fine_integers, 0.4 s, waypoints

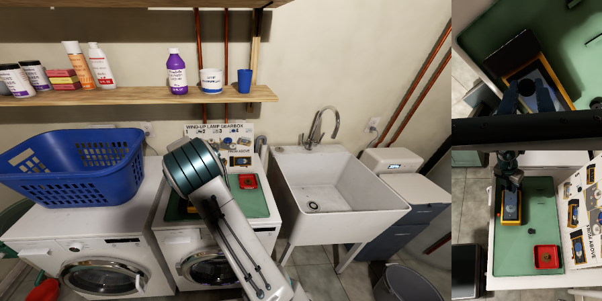R 561 254 94, 0 0 -100, 85 -53 0, 24. Base. Camera 12 142 714, 82 -7 -57, -9 -100 0
56122,25378,9354,27486,15191,39,2404,0,0,0

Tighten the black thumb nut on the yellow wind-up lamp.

56074,25443,9360,23343,20985,32,3767,15,4,-4
